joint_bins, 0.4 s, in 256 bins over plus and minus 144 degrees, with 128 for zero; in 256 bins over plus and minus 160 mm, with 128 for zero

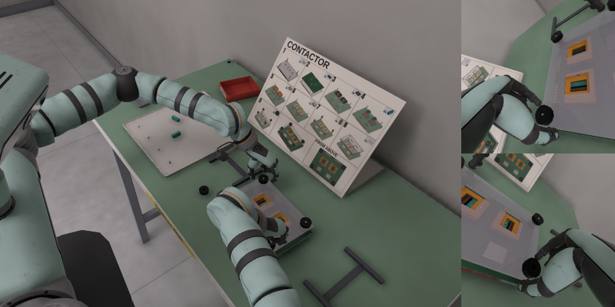R joints 86 60 -75 120 85 -106 133, 512 -156 920, 0 2 -100, 95 -30 -1, 24, tips 13 14 105, 12 65 105, 5 36 62. L joints 92 42 -78 80 94 -55 33, 615 21 917, 0 0 -100, -71 70 0, 27, tips 13 -12 105, 12 -66 106, 6 -36 62. Torso joints 205. Base. Camera 211 -488 1647, 36 61 -70, 86 -51 0

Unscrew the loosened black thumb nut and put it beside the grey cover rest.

136 122 121 122 143 116 156 76 128 128 128 128 128 128 128 128 128 128 128 128 128 128 128 128 87 128 128 128 128 128 128 128 128 128 128 128 128 128
